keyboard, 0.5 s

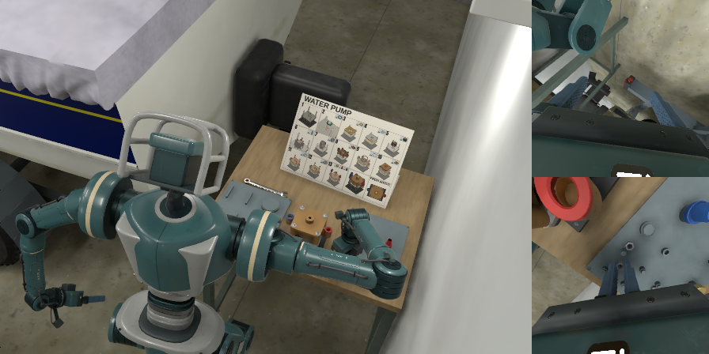R 342 1449 1024, 0 100 0, 81 0 58, 12. L -522 1726 1025, 61 64 46, -79 46 41, 110. Base. Camera 2283, 4 72 69, 100 -6 0

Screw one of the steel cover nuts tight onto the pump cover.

R> r6 x5
